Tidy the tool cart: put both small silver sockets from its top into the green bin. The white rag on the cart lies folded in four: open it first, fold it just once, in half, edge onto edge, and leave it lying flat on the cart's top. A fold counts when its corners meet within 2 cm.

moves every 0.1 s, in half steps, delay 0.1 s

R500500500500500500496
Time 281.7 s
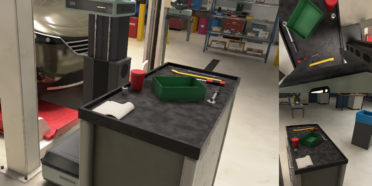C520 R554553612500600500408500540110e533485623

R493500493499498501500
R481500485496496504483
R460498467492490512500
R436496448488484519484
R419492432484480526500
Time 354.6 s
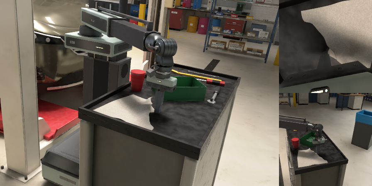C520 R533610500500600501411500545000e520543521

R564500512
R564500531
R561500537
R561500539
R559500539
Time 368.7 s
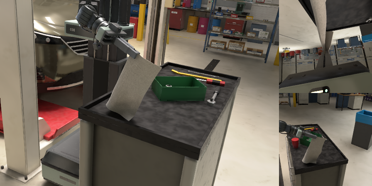C520 R502545481578532446554511584003e446524542

R475450480482500487500
R487468488488500492500
R494482495
R499492499499500499500
hold
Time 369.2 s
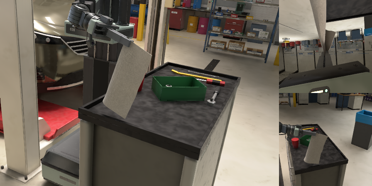C520 R498537478579522443555515582003e442523541

hold
R500500500499500499500
hold
hold
hold
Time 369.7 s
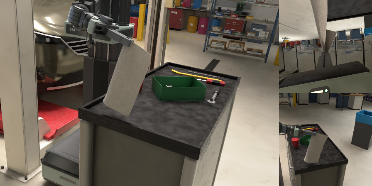C520 R498538478579521443555515582003e442524541

hold
hold
hold
hold
hold
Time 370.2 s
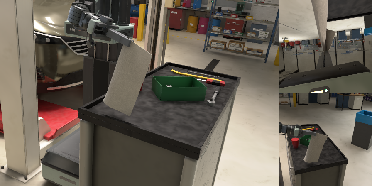C520 R498538478579521443555515582003e442524541

hold
hold
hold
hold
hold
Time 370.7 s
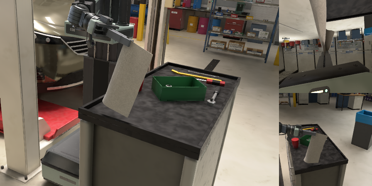C520 R498538478579521443555515582003e442524541

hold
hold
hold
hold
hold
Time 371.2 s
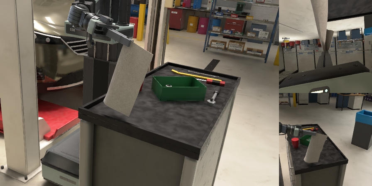C520 R498538478579521443555515582003e442524541

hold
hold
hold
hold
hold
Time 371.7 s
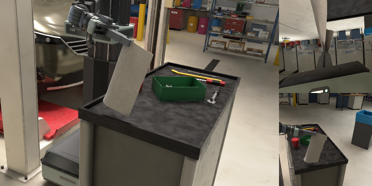C520 R498538478579521443555515582003e442524541

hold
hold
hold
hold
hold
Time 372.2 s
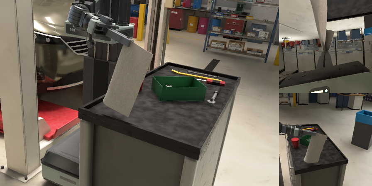C520 R498538478579521443555515582003e442524541

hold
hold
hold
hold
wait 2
R501500490499498501500
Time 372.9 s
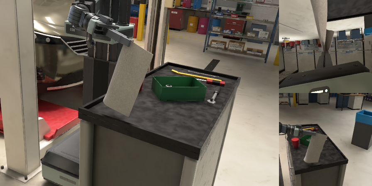C520 R498538478579521443555515582003e442524541

R500500476496498504500
R500502452489496509500
R504502433485492514500
R509502419482490514500
R511502413484490512500
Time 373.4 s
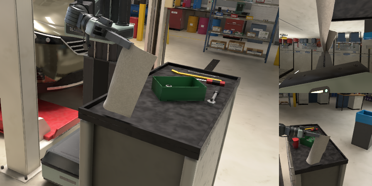C520 R499538464581522445549528583003e442524526

R515504414485492514500
R519510420488494513500
R524528449502498515500
R526548483518504516500
R527564521529512516500
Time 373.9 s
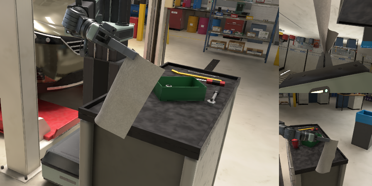C520 R505544448580530448541535584003e448524508

R528572544538516515500
R528574555540520515500
R527574557539522516500
R527572560538526518500
R531568561538528518500
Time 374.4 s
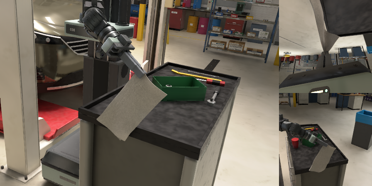C520 R512562462564558450554513583003e463524519

R532564564536530517500
R533558565533530517500
R535550569528528517500
R538542569523522516500
R544530556515498516500
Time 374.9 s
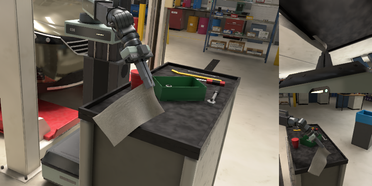C520 R521576479542578455572501570003e483524533

R550520537508472515500
R553512519502456513500
R550508507499452510500
R547506502496450507500
R547504499496450504500
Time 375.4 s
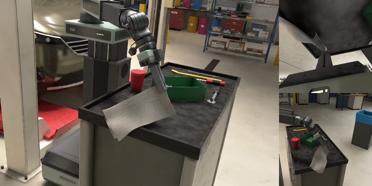C520 R534580485546584471543507590003e493523527

R547500499496450502500
R545498498494450500500
R545494501493450499500
R547496505496452499500
R548502527501464501500
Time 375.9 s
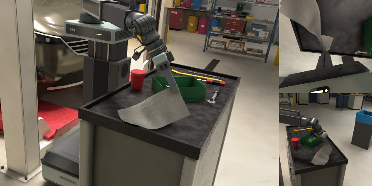C520 R546579485554583489500513599003e499524514

R542510549509480508500
R526518561518502516500
R509524556527520521500
R494522546528530520500
R488516535525530517500
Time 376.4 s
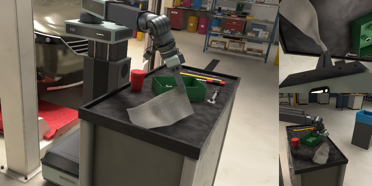C520 R551584498543590502503496600003e510523518

R489510525519524512500
R494504513512516508500
R496502504
R499500501
hold
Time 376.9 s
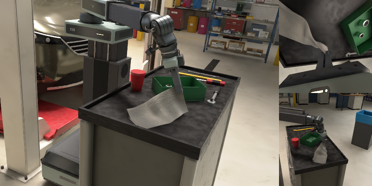C520 R550585502538592506516487598003e512523519

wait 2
R500502500
R500510500e497512500
R500526500e499526499
R500542500e501538501
R500552500e504546501
R500554500e504546501
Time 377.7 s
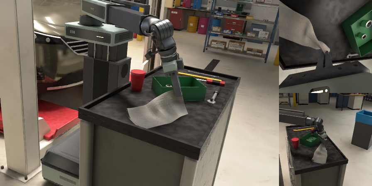C520 R550592502538592506516487598003e512531519

R500546500e500546500
R500534500e496536499
hold
hold
hold
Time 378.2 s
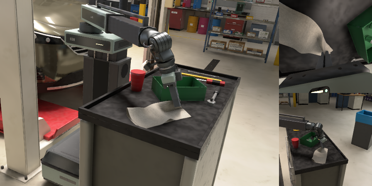C520 R550600502538592506516487598003e512538519

hold
R500502503499498501500
R501504511495494506500
R502510521491486510500
R503512530488480516500
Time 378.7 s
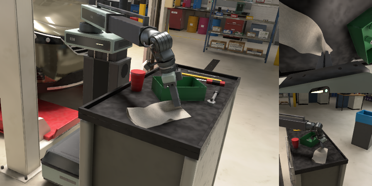C520 R550601503535593505513490599003e514538522

R503514535485474519500
R503514538484472521500
R505512539486472522500
R503510538487472523500
R503506535488474522500
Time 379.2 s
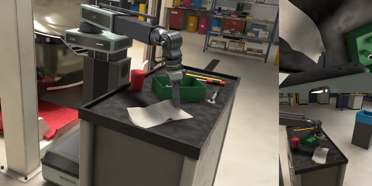C520 R551604513518598498490503599003e526538535

R503504532491476519500
R503502524494482516500
R502500515496488510500
R502500507499494504500
hold
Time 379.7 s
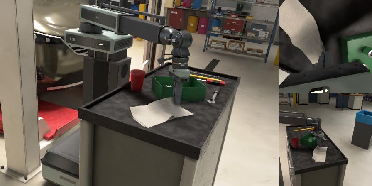C520 R551605519505600493473508596003e532538543

hold
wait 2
R500500500499500499537
R500498500494500497500
R500496500488500495500
R499494501484500491500
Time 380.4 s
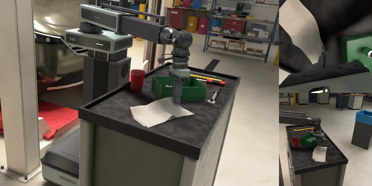C520 R551605519506599491473511596003e531538545

R500490500481500488500
R500486500478500488500
R501484499478500488500
R501482499478500488500
R501480499478500488500
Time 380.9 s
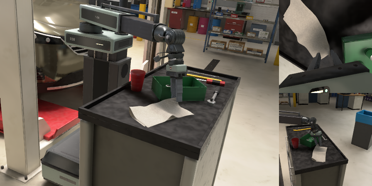C520 R551602519516595473475530592040e524538557

R500476500478500488500
R501474499478500488500
R501472499478500488500
R501472499480500487500
R499472499482500490500
